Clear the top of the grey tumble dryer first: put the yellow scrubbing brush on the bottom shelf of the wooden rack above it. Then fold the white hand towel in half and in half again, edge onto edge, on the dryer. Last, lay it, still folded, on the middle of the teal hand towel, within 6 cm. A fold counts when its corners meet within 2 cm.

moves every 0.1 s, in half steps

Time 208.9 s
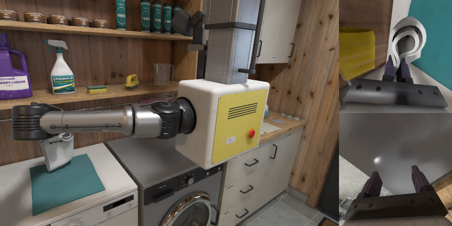C517 R535628543479598500501500600071e616548561 L361611479461573556542568440011e408549382

hold
hold
hold
hold
hold
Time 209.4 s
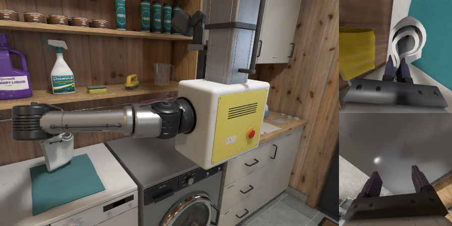C517 R535628543479598500501500600071e616548561 L361611479461573556542568440011e408549382

hold
hold
hold
L501510496
L506522489
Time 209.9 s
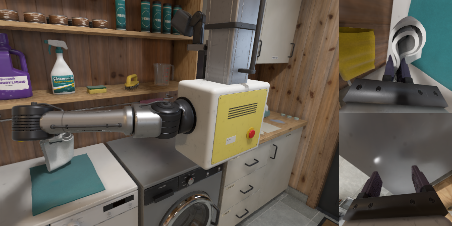C517 R535628543479598500501500600071e616548561 L361612479461573556542568440011e408550382

L514532480
L519536471
L522542464500500500500
L526544461
L526544459500500500500
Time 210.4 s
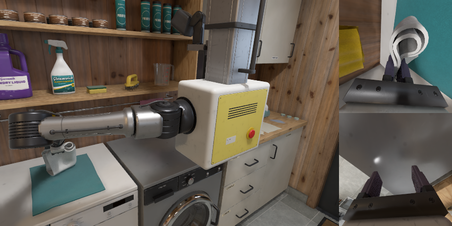C517 R535628543479598500501500600071e616548561 L366622471462574555542567439011e409553376

L527544457
L527546457
L526546459502500501500
L526544461504500501500
L527544463506500502500
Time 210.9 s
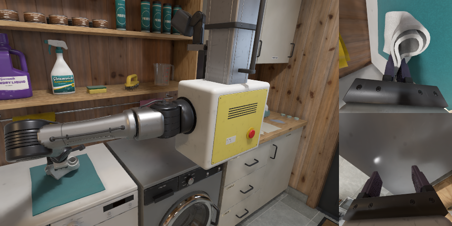C517 R535628543479598500501500600071e616548561 L374635460462573556542568440011e412557368

L525546462
L525546462503500503500
L522544464505500504500
L520540469
L516534474
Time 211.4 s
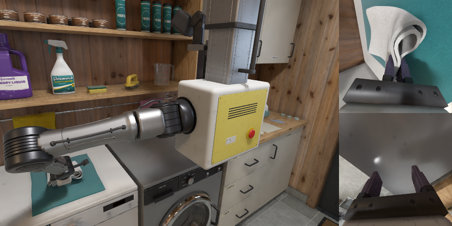C517 R535628543479598500501500600071e616548561 L381647450460571558540570441011e415561364

L512526479
L510518485
L506512489502500501500
L505508493
hold
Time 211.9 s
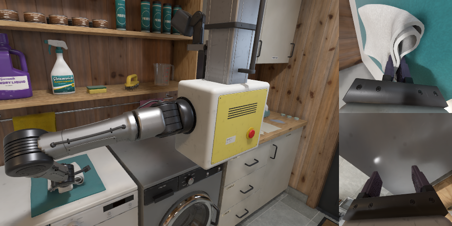C517 R535628543479598500501500600071e616548561 L383652446460570559540572443011e415562363

hold
hold
L501500498502500501500
hold
L503502499
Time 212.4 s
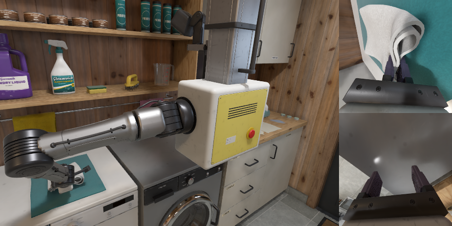C517 R535628543479598500501500600071e616548561 L383652446459569560539572443011e415562362

L502502501498500499500
hold
L501500498502500501500
hold
hold
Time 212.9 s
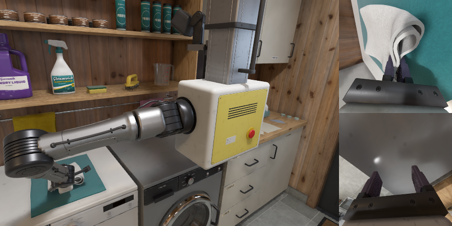C517 R535628543479598500501500600071e616548561 L383652446459569560539573444011e415562362

hold
hold
L500502500498500499514
L500504500496500499500
L501506498496500499500
hold
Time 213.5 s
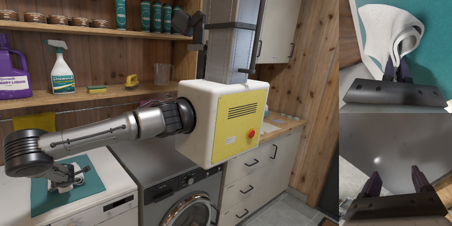C517 R535628543479598500501500600071e616548561 L383652446460570559540571442017e415562362

L502504501498500499500
hold
L497496503500500500513
L495492507
L495490509500500500517
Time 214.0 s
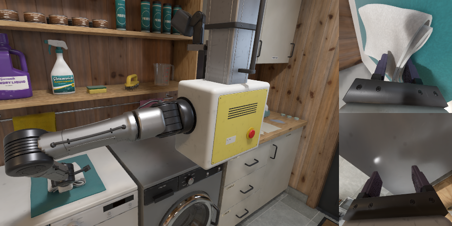C517 R535628543479598500501500600071e616548561 L383651447460571558540571442042e415562363

L495490509
L495490509
L495490509
L497492503
L503494493
